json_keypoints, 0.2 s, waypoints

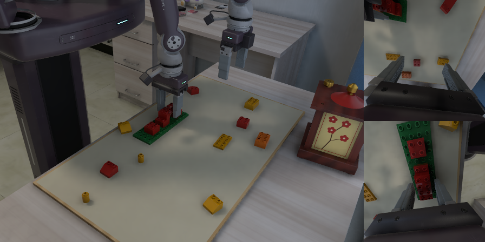R 298 102 51, 1 0 -100, -100 -2 -1, 49. L 414 251 169, 0 0 -100, 0 100 0, 94. Base. Camera 791 -567 583, -46 69 -57, 81 58 5
{"right": {"points": [296.9, 101.4, 171.3, 332.1, 102.4, 51.5, 263.0, 101.2, 51.2]}, "left": {"points": [413.7, 251.3, 289.3, 413.5, 308.2, 169.2, 413.5, 194.2, 169.3]}, "base": [0.0, 0.0, 0.000]}

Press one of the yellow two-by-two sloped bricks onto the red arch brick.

{"right": {"points": [297.7, 100.9, 180.5, 332.8, 101.9, 60.7, 263.8, 100.6, 60.3]}, "left": {"points": [414.2, 251.5, 288.8, 413.9, 308.4, 168.7, 413.9, 194.4, 168.8]}, "base": [0.0, -0.1, 0.000]}
